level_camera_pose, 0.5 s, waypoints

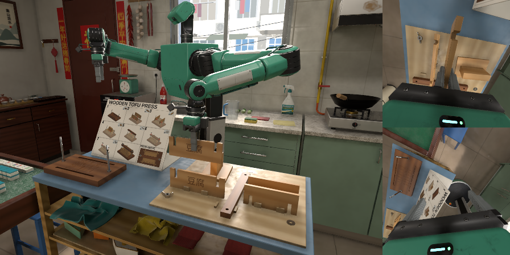R -465 104 1289, -1 100 0, -21 0 98, 110. L 16 313 857, 0 100 -1, 40 1 91, 10. Base. Camera 476, 0 27 96, 100 0 0
R384526572499600500479500598110 L504578464500600499540501591010 B500500500

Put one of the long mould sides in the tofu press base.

R383526572 L457576455500600497540503591000
